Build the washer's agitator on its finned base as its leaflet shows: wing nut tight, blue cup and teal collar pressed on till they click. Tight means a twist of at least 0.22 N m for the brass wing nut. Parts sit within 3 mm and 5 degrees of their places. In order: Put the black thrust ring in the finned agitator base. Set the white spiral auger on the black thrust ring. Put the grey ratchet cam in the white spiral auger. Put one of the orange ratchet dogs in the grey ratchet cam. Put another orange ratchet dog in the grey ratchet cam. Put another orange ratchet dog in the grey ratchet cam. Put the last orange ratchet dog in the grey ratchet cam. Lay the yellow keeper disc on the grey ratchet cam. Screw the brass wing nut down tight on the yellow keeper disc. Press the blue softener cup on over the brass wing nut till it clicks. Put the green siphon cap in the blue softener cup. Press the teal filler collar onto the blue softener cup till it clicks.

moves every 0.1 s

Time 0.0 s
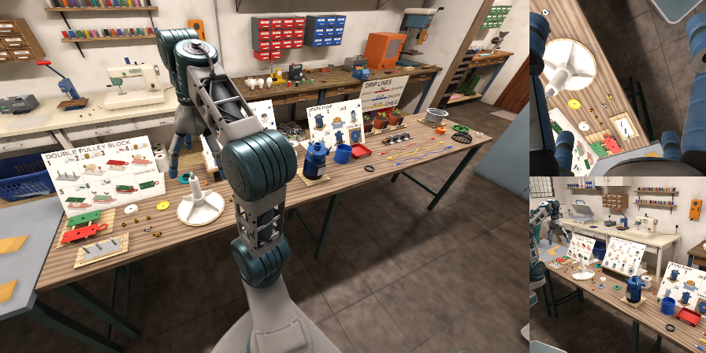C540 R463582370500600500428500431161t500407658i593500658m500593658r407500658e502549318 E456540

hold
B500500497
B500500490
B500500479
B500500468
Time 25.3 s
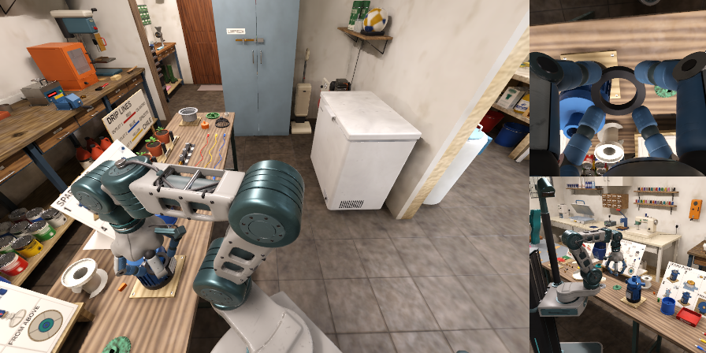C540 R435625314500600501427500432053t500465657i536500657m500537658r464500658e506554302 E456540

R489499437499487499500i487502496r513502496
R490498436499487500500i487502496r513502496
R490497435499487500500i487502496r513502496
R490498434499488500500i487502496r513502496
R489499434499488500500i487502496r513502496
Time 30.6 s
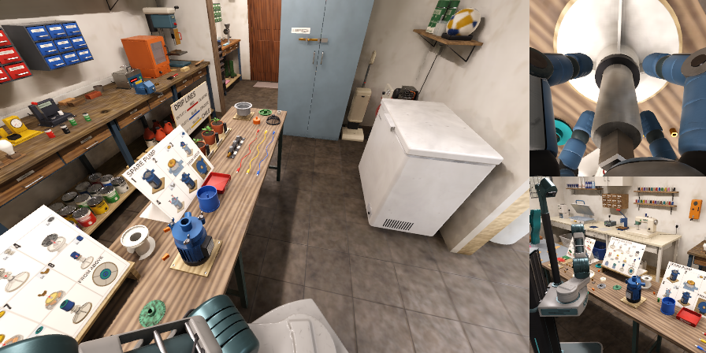C540 R404656212500600500476500403074t500454657i546500658m500547658r453500658e456561252 E474540

E650502
E657502
E656502
E646502
E628502
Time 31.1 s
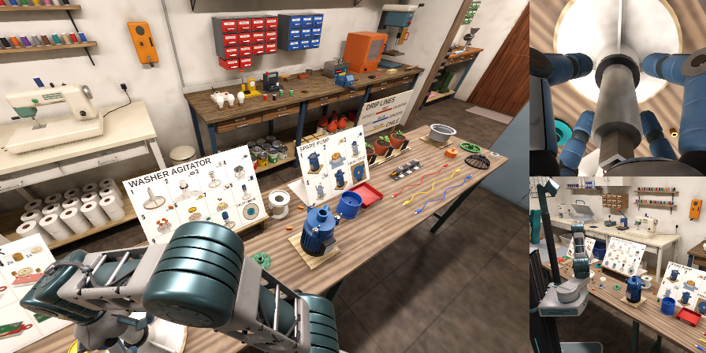C541 R424656293500600500412500452074t500454657i546500658m500547658r453500658e489561280 E522541

E603501
E572501
E541500
hold
hold
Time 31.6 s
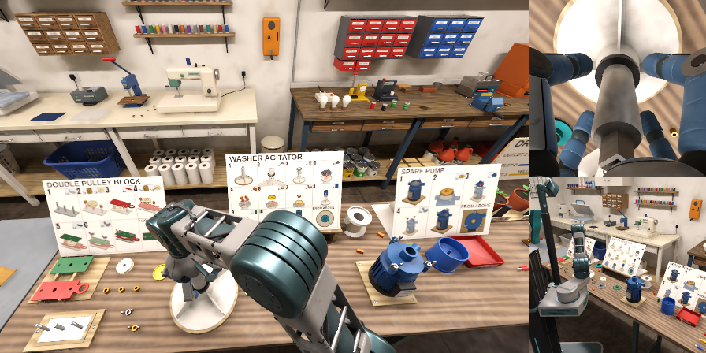C541 R455656319500600500401500489074t500454657i546500658m500547658r453500658e510561283 E544541

hold
hold
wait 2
R500482500
R501463500
R505449501
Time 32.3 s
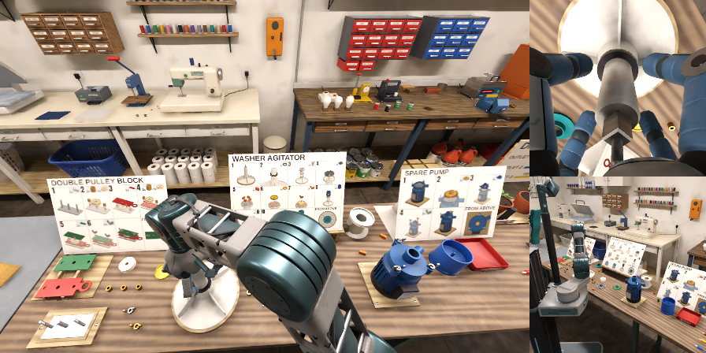C541 R455648319500600501400500490074t500454657i546500658m500547658r453500658e512559281 E545541

R512447503
R528454506
R544465509
R555477512
R559485513t500497501i503500500m500502500r498500500
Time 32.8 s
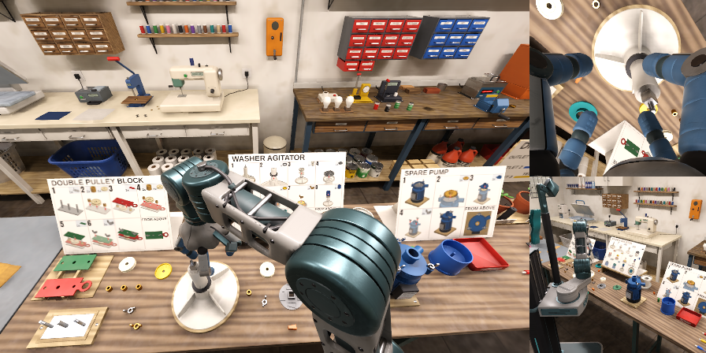C541 R472627323500600501400500490075t500454657i546500658m500547658r453500658e528553277 E545541

R560489512499503500500
R560489511499507500500t500494500i506500500m500505500r495500500
R560489512500509499500r495500500
R560490512500510499500t500496500i505500500m500505500r495500500
R560491512500511499500t500495500i505500500m500506500r494500500
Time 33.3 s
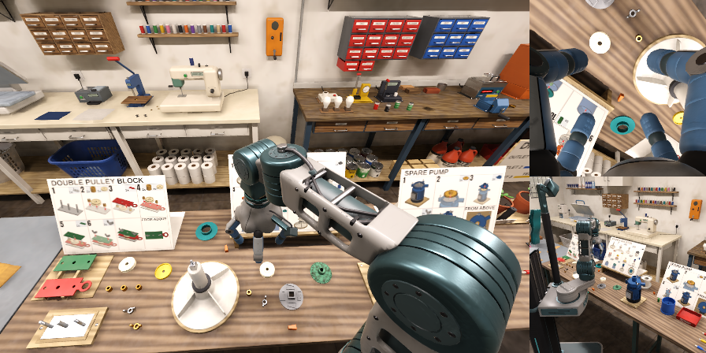C541 R504621329500600501400500502085t500447657i552500658m500552658r448500658e548549272 E545541

R561493513499511499500t500495500i506500500m500506500r494500500e523498491
R561495515499510500500t500494500i506500500m500506500r494500500
R561496516500510500500t500495500i506500500m500505500r495500500
R562497517500511499500t500494500i506500500m500506500r494500500
R561498517500511499500t500495500i506500500m500506500r494500500
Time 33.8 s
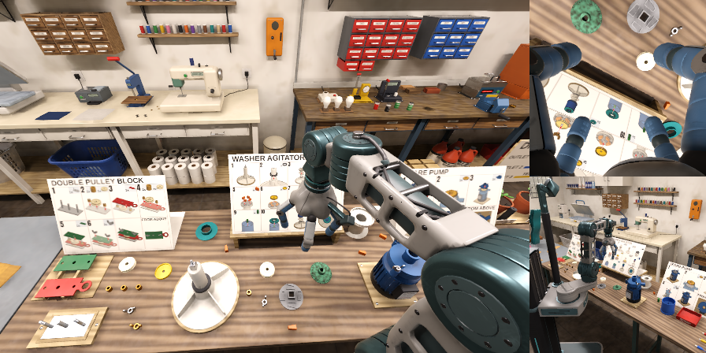C541 R536619337499600500402499521102t500439658i560500658m500560658r440500658e560549270 E545541

R559501517500510499500t500495500i505500500m500506500r494500500
R559504518500510499500i504500500
R559505519501511500500
R559506519501511500500
R559506519500511499500
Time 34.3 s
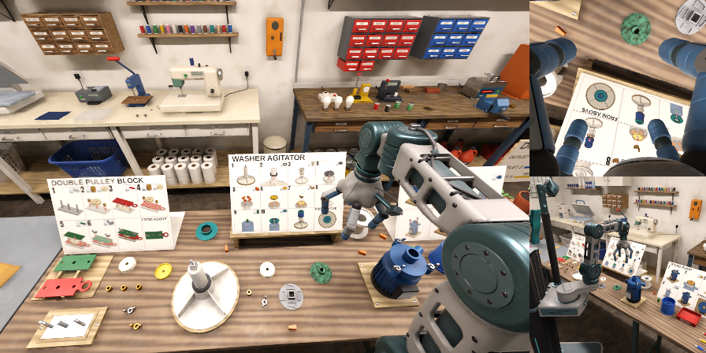C541 R568620347499600500408499540112t500435658i565500658m500565658r435500658e570550275 E545541

R559506520500511499500
R556510522501510499500
R553515525501510500500
R546521531501510500500
R538527538501511499500
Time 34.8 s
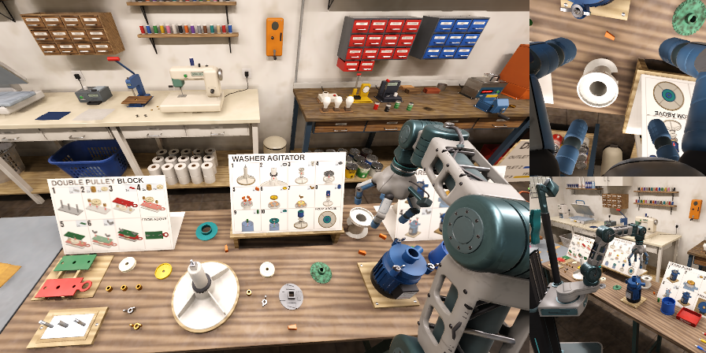C541 R597627360499600500417500556112t500435658i565500658m500565658r435500658e581557290 E545541

R520534543501511499500
R503538544501510499500
R493536538501508499500
R492531529501506499500
R495525516
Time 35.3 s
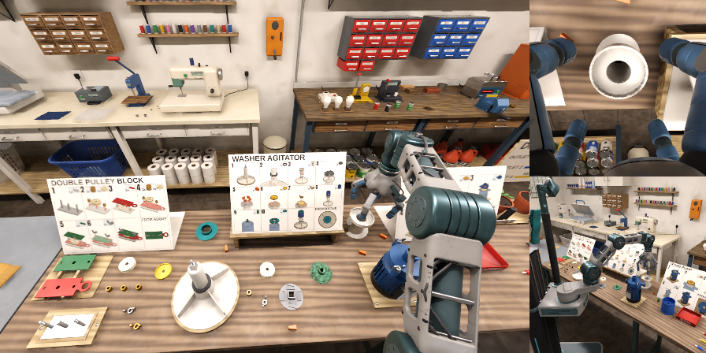C541 R601645379500600499428501569112t500435658i565500658m500565658r434500658e584573310 E545541

R497520507501501500500
R497511502
hold
R499500500
hold
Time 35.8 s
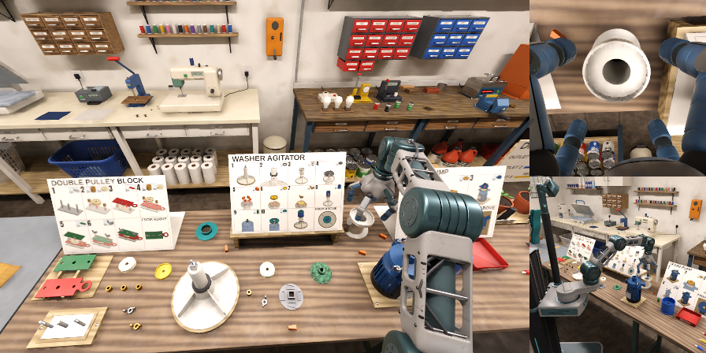C541 R600650381500600500428500570112t500435658i565500658m500565658r434500658e584575312 E545541

R500502500
R500513501
R501524502
R501529502
R501527501
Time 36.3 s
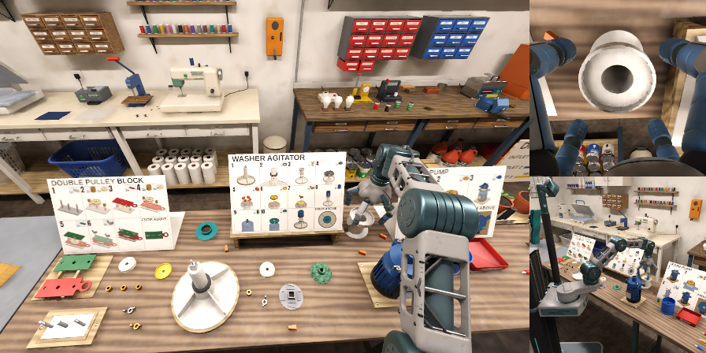C541 R601659382500600500428500570112t500435658i565500658m500565658r434500658e584578314 E545541

R500521500
R500515500t500505500i496500500m500496500r504500500
R500507500
R500502500i496500500
Rt500505500i496500500m500496500r504500500
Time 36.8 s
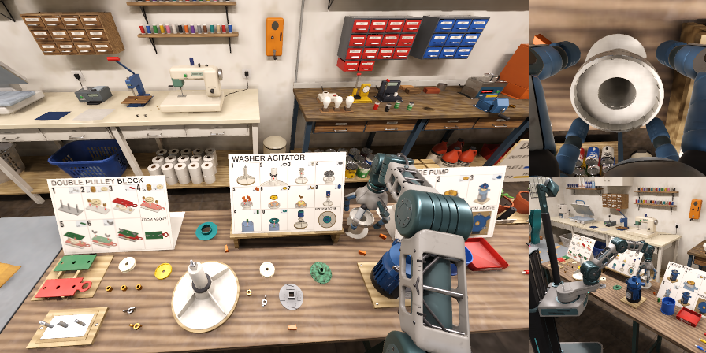C541 R600666382500600500428500570104t500439658i562500658m500562658r438500658e585580315 E545541

Rt500505500i495500500m500496500r504500500
Rt500505500m500496500r504500500
Rt500505500i495500500m500495500r505500500
Rt500505500i495500500m500495500r505500500
Rt500505500i495500500m500495500r505500500
Rt500499500i495500500m500495500r505500500
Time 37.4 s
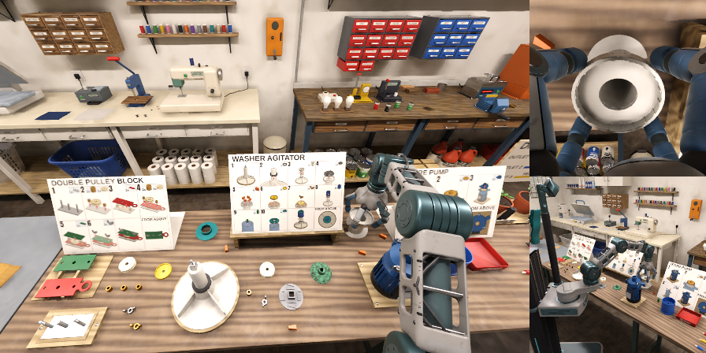C541 R601666382500600500428500570088t500448658i554500658m500555658r445500658e585580315 E545541

Rt500498500i495500500m500499500r505500500
Rt500501500i499500500r501500500
Rt500508498i490500498m500490498r510500498
Rt500515497i480500496m500479496r520500496
Rt500518496i473500493m500472493r528500493
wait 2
R499482496r526500494
R498463491
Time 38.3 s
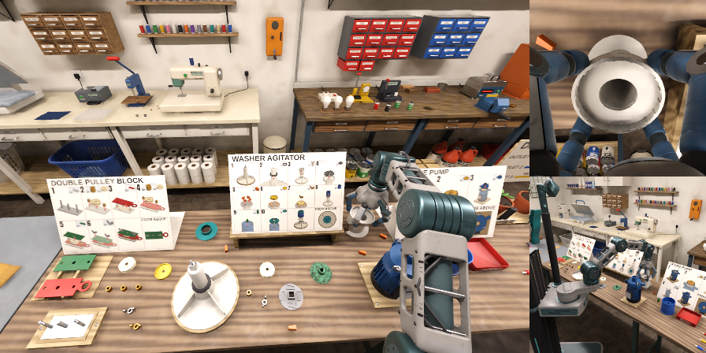C541 R600661381500600500428500570084t500449657i551500657m500553657r448500657e584578314 E545541

R498449484
R497444477
R493442474
R487443473
R475450474
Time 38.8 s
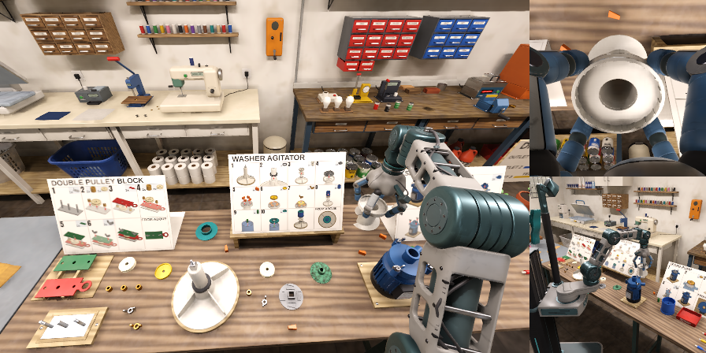C541 R596632369500600501428500570084t500449657i551500657m500553657r448500657e581563300 E545541

R464458474499499500500
R454466475499495500500
R449472476499491500500
R445478479499489500500
R442482482499488500500
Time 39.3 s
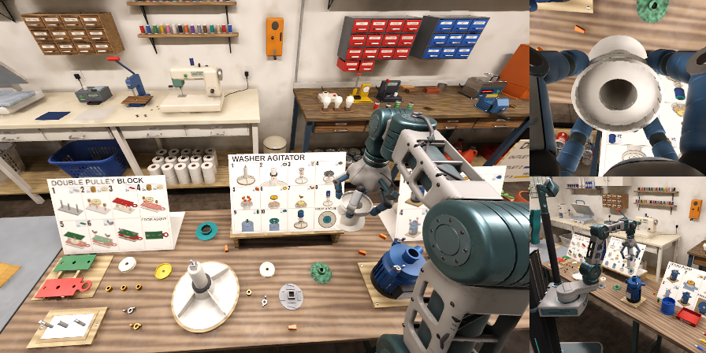C541 R571617357501600501420500560084t500449657i551500657m500553657r448500657e570553285 E545541

R440484482499488501500
R440485482499489501500
R441487481499489500500
R440488481500489500500
R440488481500489500500
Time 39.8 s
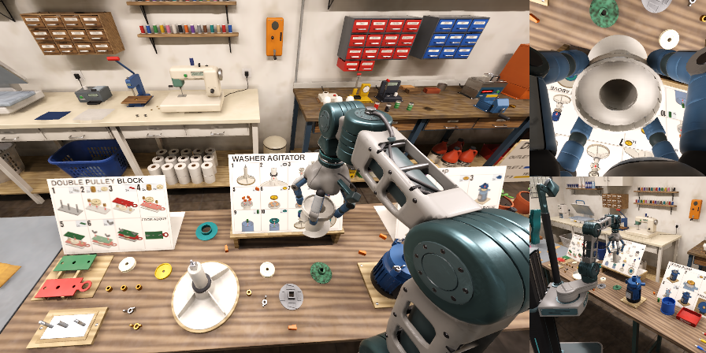C541 R539610347500600501409500542084t500449657i551500657m500553657r448500657e560550278 E545541

R441487481500489500500
R441487482500488500500
R440488481499488500500
R440489482500489500500
R440491482500489500500
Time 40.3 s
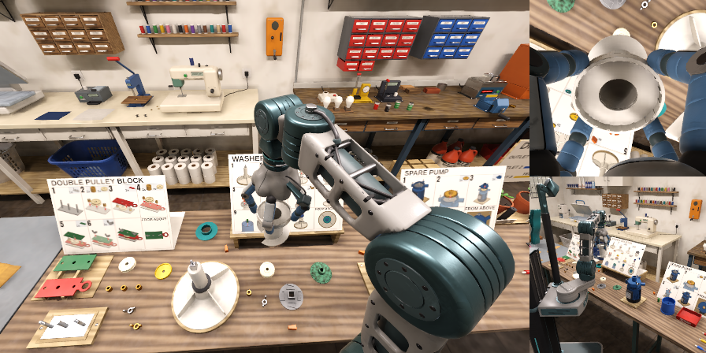C541 R507604337500600500403500523084t500450657i551500657m500553657r448500657e547550276 E545541

R440493482500489500500
R438495482500489500500
R439496481500489500500
R440498480500488500500
R442500480500489501500
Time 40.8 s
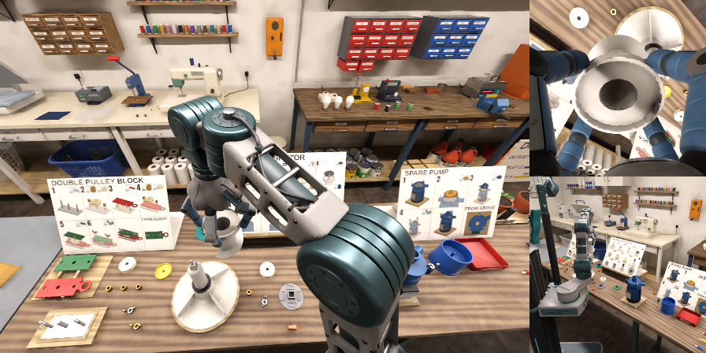C541 R475602327501600500400501502084t500450657i551500657m500553657r448500657e529553279 E545541

R444501482500490501500
R451502484500491501500
R461503486500493500500i474501494r526501494
R477507490i474501494r526501494
R490510495i474501494r526501494
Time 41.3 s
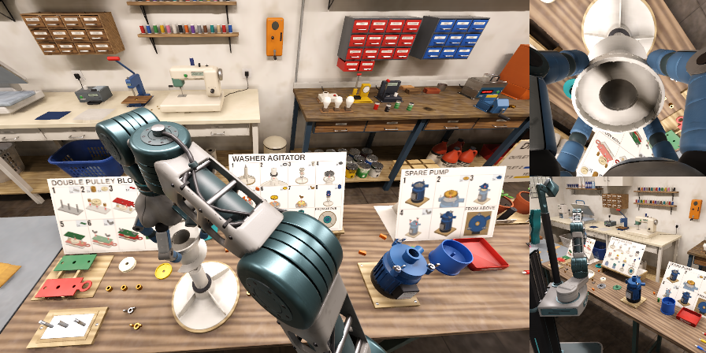C541 R455604319501600500400501490084t500450657i551500657m500553657r448500657e512557280 E545541

R498508499500500501500i474501494r526501494
R500502500i474501494r526501494
Ri474501494r526501494
Ri474501494r526501494
R501500500i474501494r526501494
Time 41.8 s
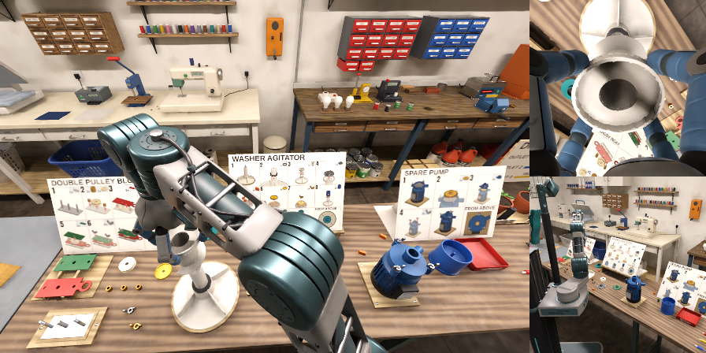C541 R455606319500600500400500490084t500450657i551500657m500553657r448500657e512557279 E545541

R502504499i474502494r526502494
R502509498i474502494r526502494
R501514498i474502494r526502494
R500518499i474502494r526502494
R500521500i474502494r526502494
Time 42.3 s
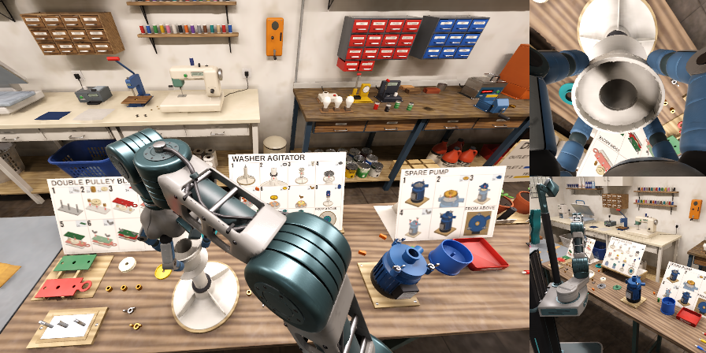C541 R455613319500600500400500490084t500450657i551500657m500553657r448500657e514557279 E545541

R500521500i474502494r526502493e501497496
R501517500i474502494r526502493
R500512499i474502494r526502494
R500506501i474502494r526502494
Ri474502494r526502494
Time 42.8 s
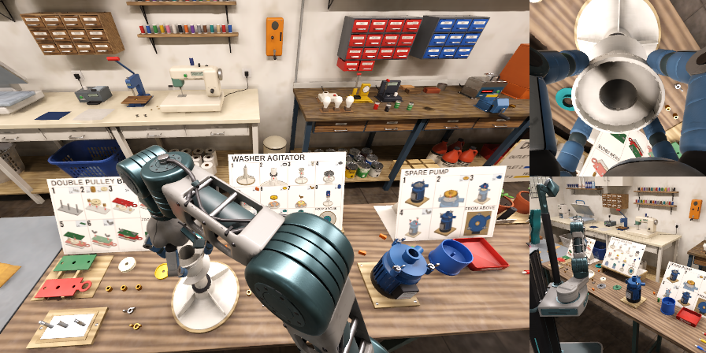C541 R455620319500600500400500490084t500450657i551500657m500553657r448500657e514556278 E545541

Ri474502494r526502494
Ri474502494r526502494
R501501499i474502493r526502493
R501507499i474502493r526502493
R501514500i474502493r526502493
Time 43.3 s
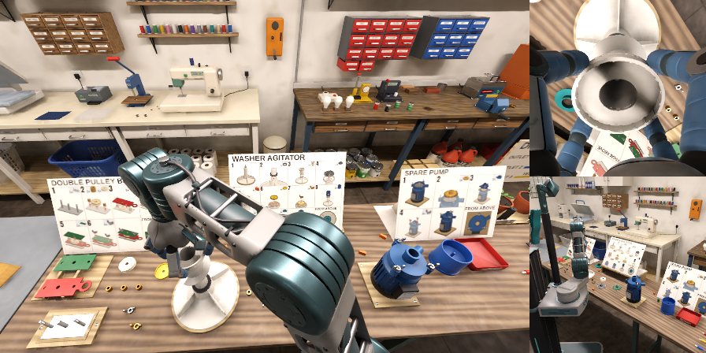C541 R455622319500600500400500490084t500450657i551500657m500553657r448500657e515556278 E545541

R501521500i474502494r526502494
R501525499i474502494r526502494
R501528499i474502493r526502493
R501528500i474502493r526502493
R500525499i474502493r526502493
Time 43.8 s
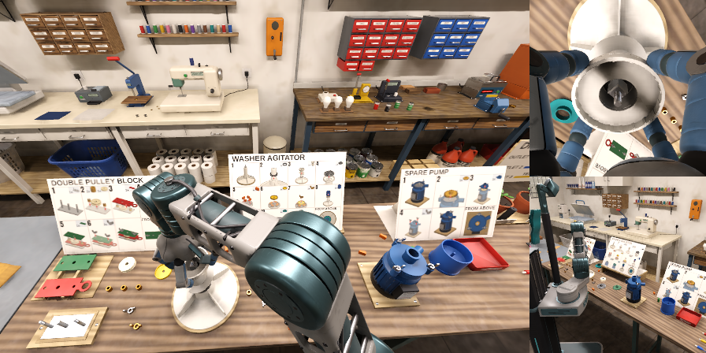C541 R455636319500600500400500490084t500450657i551500657m500553657r448500657e514557279 E545541

R500520499i474502493r526502493
R501514499i475502493r526502493
R501509499t500512498i481502496m500480496r520502496
R501504499t500504499i493501499m500493499r507501499
R500501499t500499500i501500500m500501500r499500500
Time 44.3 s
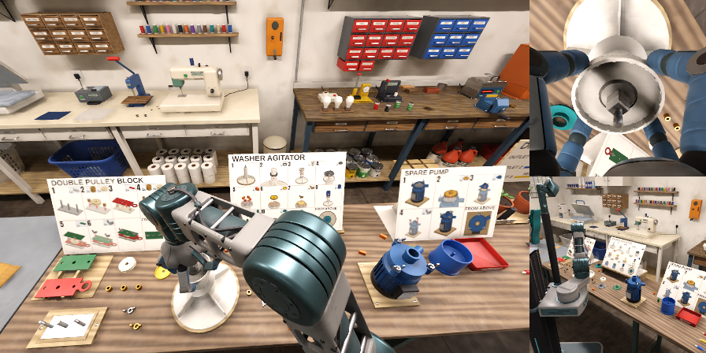C541 R455642319500600500400500490086t500449657i552500657m500554657r447500657e514558280 E545541

Rt500497500i503500500m500503500r497500500
Rt500495500i505500500m500505500r495500500
Rt500489500i511500500m500510500r490500500
Ri509500500m500507500
Rt500494500m500504500r495500500
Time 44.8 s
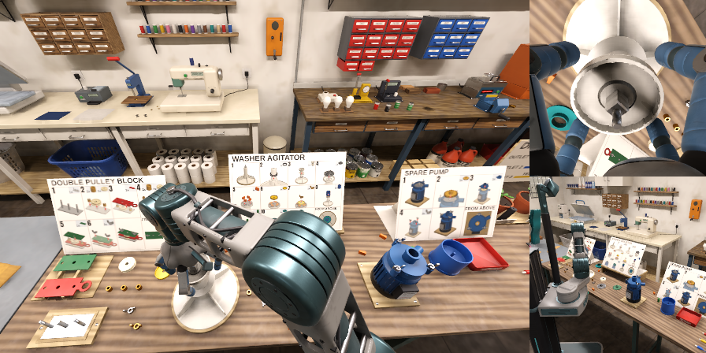C541 R455642319500600500400500490106t500438657i561500657m500562657r437500657e513558280 E545541

Rt500499501i502500500r499500500
hold
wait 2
R504483501t500502500i496500500m500496500r504500500
R510468505t500507500i488500500m500489500r511500500
R526472513t500504500i495500500m500495500r505500500
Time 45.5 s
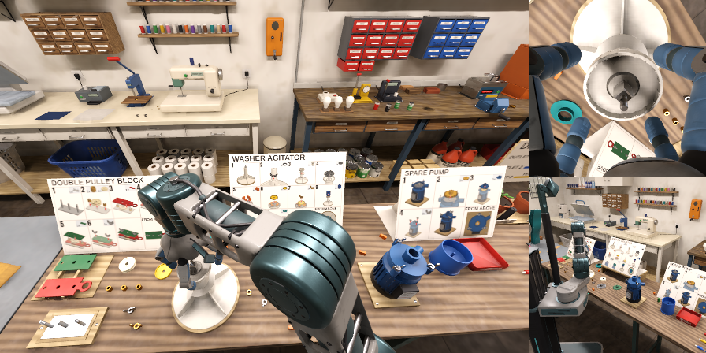C541 R458634320500600500400500490096t500442658i556500657m500557657r443500657e516557280 E545541

R542488520500501500500t500509500i491500500m500491500r509500500
R553504519500502500500t500512500i490500500m500489500r511500500
R557513512500502500500t500512500i488500500m500488500r512500500
R555521503t500513500i488500500m500488500r512500500
R553526498500502499500t500513500i488500500m500488500r512500500
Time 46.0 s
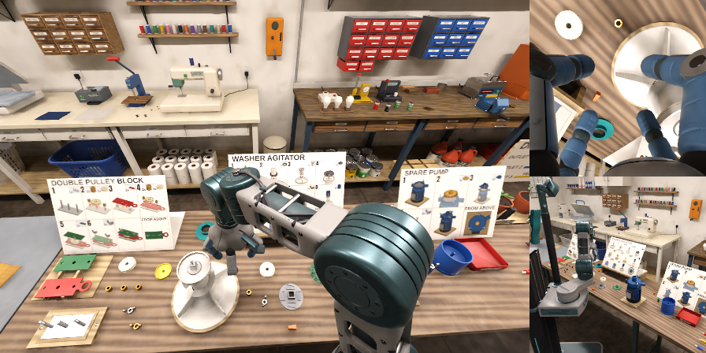C541 R486639327500600500400500493066t500458658i542500657m500543658r457500658e534552279 E545541

R551530494t500513500i488500500m500488500r512500500
R550531491500502500500t500506500i489500500m500489500r512500500
R549532488t500506500i495500500m500495500r505500500
R548532486500501500500t500502499m500498499r503500499
R546532486500502499500t500509497i491500496m500490496r509500496
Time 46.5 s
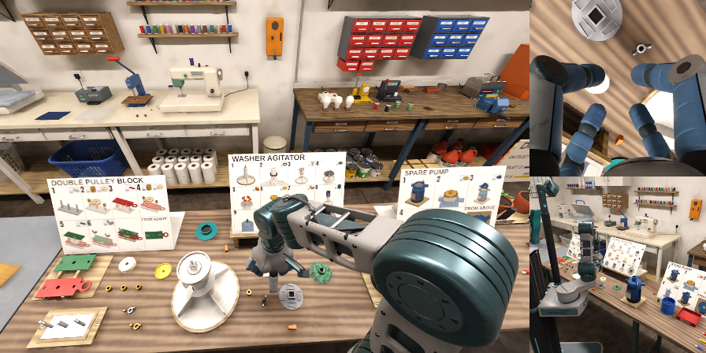C541 R512656321500600501400500496043t500470657i532500657m500532657r468500657e549550275 E545541

R543531487t500501500i499500500m500499500r501500500
R537528490500501500500t500505499i492500498m500493498r507500498
R530525493500501500500t500508497i487500495m500488495r513500495
R518521496t500498500i502500501m500502501r499500501
R506517499t500495502
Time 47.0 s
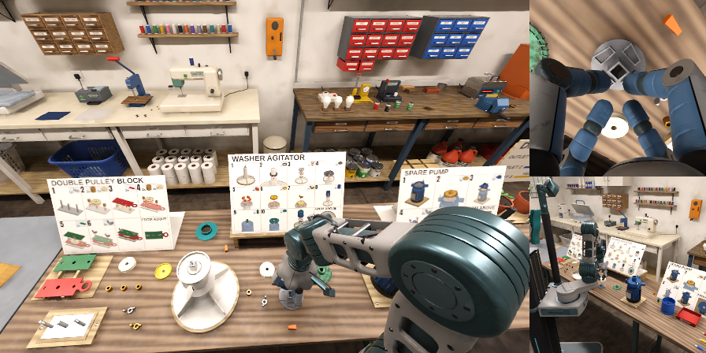C541 R527670317500600500400500497029t500475656i523500655m500523655r477500655e554551277 E545541

R500510500r491500504
Rm500504502
hold
hold
R500510500500502500500
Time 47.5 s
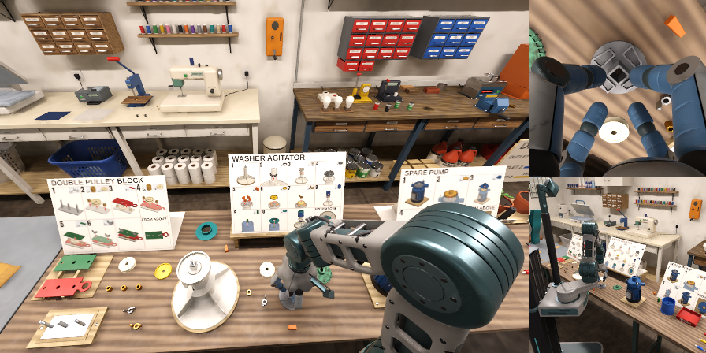C541 R527672317500600501400500498040t500471658i529500657m500530658r471500657e553551279 E545541

R500521500500504500500
R500526500
R499523501500502500500
R500517501
R500512501t500506500i496500500m500495500r505500500
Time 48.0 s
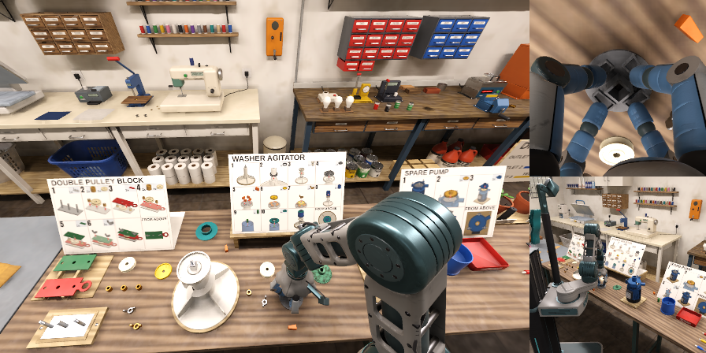C541 R527684318500600500400500502040t500471658i529500657m500529658r471500657e547555287 E545541

R500506500
Rt500506500i496500500m500495500r505500500
Rt500506500i496500500m500495500r505500500
Rt500506500i496500500m500495500r505500500
Rt500506500i496500500m500495500r505500500
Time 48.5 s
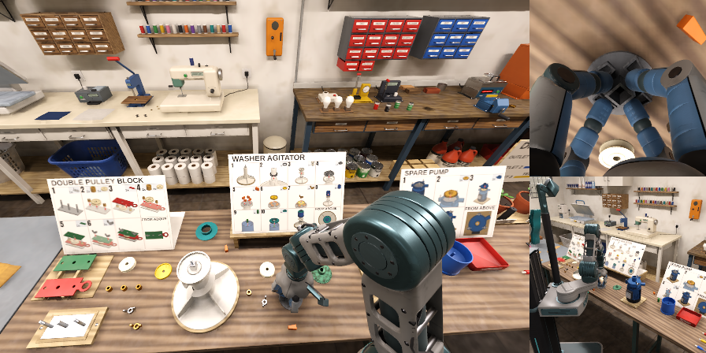C541 R527684318500600500400500502024t500480658i524500657m500523658r479500657e546556289 E545541

Rt500501500i499500500m500499500r505500500
Rt500501499i501500500r505500500
Rr505500500
Rt500507498i494500498m500492497r505500498
Rt500510496i488500495m500487494r510500494
R499498500i487500495m500486494r510500494
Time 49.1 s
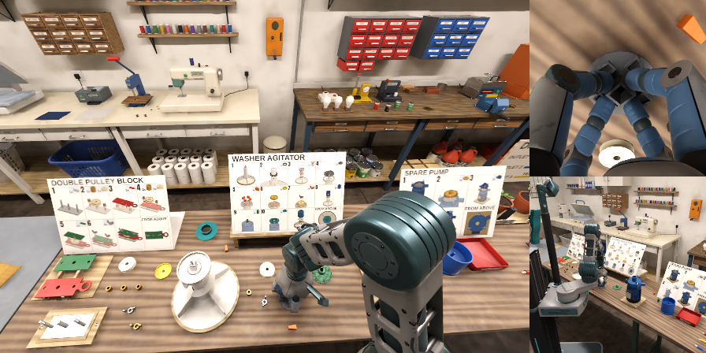C541 R527684318500600500400500502024t500480659i524500658m500523658r482500658e546556288 E545541

R494484500t500511495i486500494m500485493r512500493
R486467500500499500500i485500494m500484493
R473456499t500512494i484500493m500483492r513500493
R463453500500498500500t500513493i483500492m500482491r515500492
R458451501t500513494
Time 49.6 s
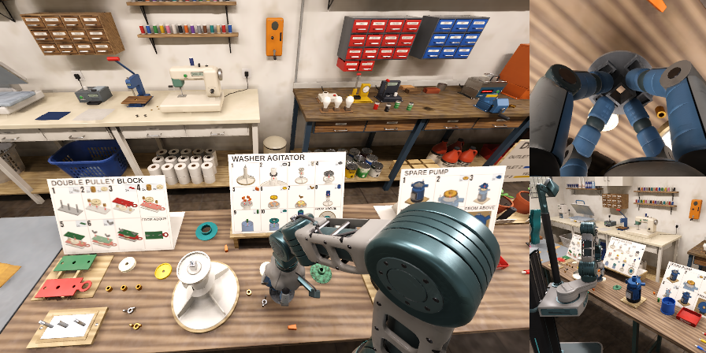C541 R516668318500600501400500500024t500480658i524500658m500523658r482500657e548551278 E545541

R457450502499499500500
R457450501499498500500
R456451500
R455452499500498500500
R455453500
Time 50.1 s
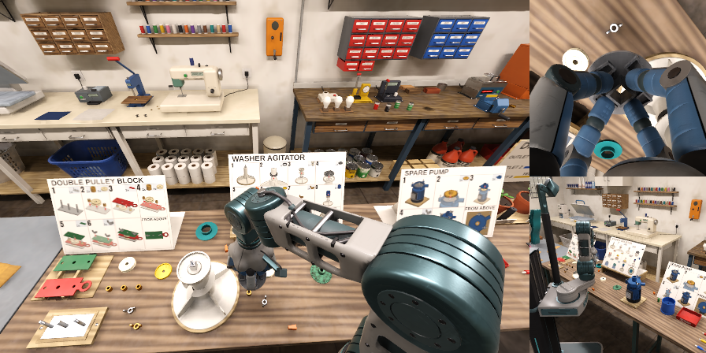C541 R494641318500600501400500498024t500480658i524500658m500523658r481500657e543550272 E545541

R453455501500499500500
R451459501500498500500
R447467502
R445477503500499500500
R449489502500499500500
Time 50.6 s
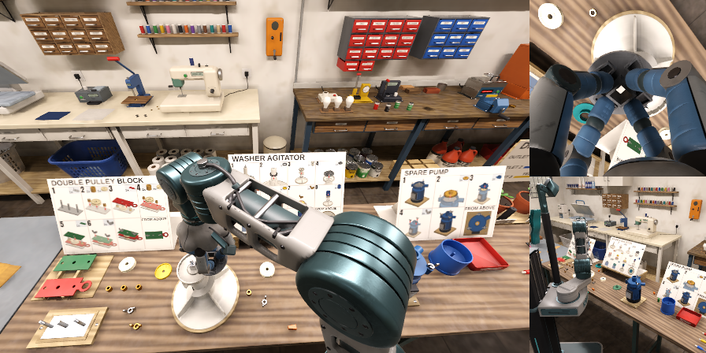C541 R467622319500600500400500495024t500481658i524500658m500523658r481500657e525553276 E545541

R458499501500499500500
R474507501
R488511501
R497508501
hold
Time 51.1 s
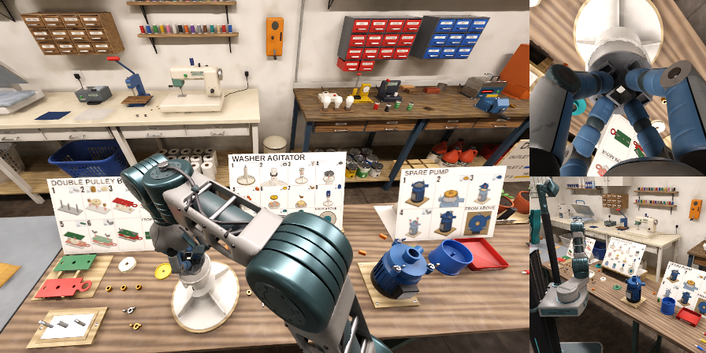C541 R455625319500600500400500495024t500481658i524500658m500523658r481500657e514556279 E545541

hold
hold
R501503501
R501508502
R501512502
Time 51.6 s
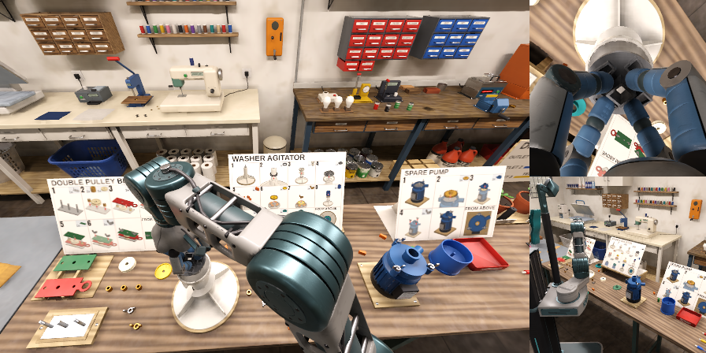C541 R455627320500600500400500494024t500481658i524500658m500523658r481500657e515557279 E545541

R501515501
R501514500
R500511499
R500506499
hold
